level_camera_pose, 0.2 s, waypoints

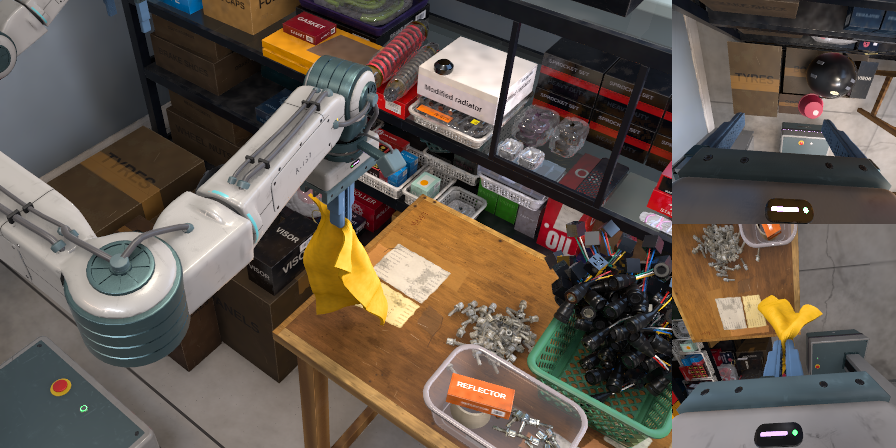R 1 680 710, 0 100 0, -63 0 -77, 5. L -476 771 1455, 0 100 0, 77 0 -64, 110. Camera 977, -1 70 71, 100 1 0
R500670428500600500437500423005 L381693614500600500577500436110

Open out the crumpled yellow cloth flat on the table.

R500670428500600500437500422000
